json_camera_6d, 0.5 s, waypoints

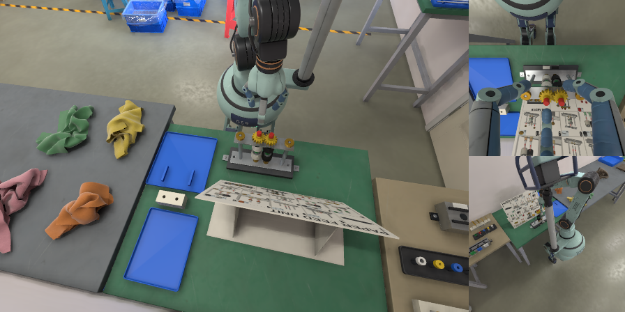R 82 -133 620, 3 48 87, 76 56 -33, 60, tips 0 -38 146, 33 19 147, -33 19 147. Base. Camera 1484, -3 -48 -88
{"arm": {"position": [0.082, -0.133, 0.620], "rotation": [0.649, -0.674, 0.352, 0.760, 0.558, -0.333], "gripper": 0.060, "thumb": [0.000, -0.038, 0.146], "index": [0.033, 0.019, 0.147], "middle": [-0.033, 0.019, 0.147]}, "base": [0.000, 0.000, 0.000]}

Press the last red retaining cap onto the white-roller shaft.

{"arm": {"position": [0.082, -0.141, 0.607], "rotation": [0.649, -0.677, 0.348, 0.761, 0.559, -0.330], "gripper": 0.060, "thumb": [0.000, -0.038, 0.146], "index": [0.033, 0.019, 0.147], "middle": [-0.033, 0.019, 0.147]}, "base": [0.000, 0.000, 0.000]}
